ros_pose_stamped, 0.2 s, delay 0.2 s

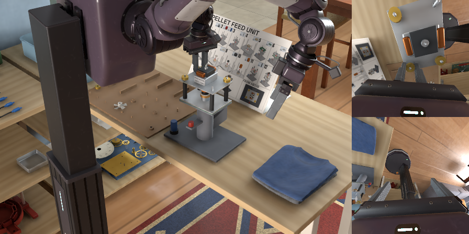R 271 -439 1209, -36 17 -92, -73 -67 16, 110. L 435 107 1021, 0 0 -100, -100 7 0, 23. Base. Camera -538 -1252 1914, 45 70 -55, 84 -55 -1
right_pose: {position: {x: 0.2706, y: -0.4390, z: 1.2086}, orientation: {x: -0.890, y: 0.408, z: 0.206, w: 0.003}}
right_gripper: {position: 0.1100}
left_pose: {position: {x: 0.4347, y: 0.1072, z: 1.0214}, orientation: {x: 0.683, y: -0.731, z: -0.003, w: 0.000}}
left_gripper: {position: 0.0229}
base: {forward: 0.0000, left: 0.0000, turn_left: 0.000}

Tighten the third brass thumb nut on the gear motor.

right_pose: {position: {x: 0.2710, y: -0.4390, z: 1.2084}, orientation: {x: -0.890, y: 0.408, z: 0.206, w: 0.003}}
left_pose: {position: {x: 0.4361, y: 0.1076, z: 1.0219}, orientation: {x: 0.325, y: -0.946, z: -0.004, w: 0.000}}
left_gripper: {position: 0.0099}
base: {forward: -0.0001, left: -0.0001, turn_left: 0.000}
